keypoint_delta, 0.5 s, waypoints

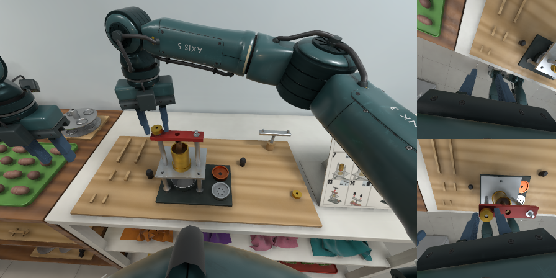R -131 272 337, 0 100 0, 98 0 22, 35. L -343 296 260, 0 100 1, 99 0 12, 42. Base. Camera 538, 0 68 73, 100 0 0

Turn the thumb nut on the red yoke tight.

R500500500527500482473500518 B500500500
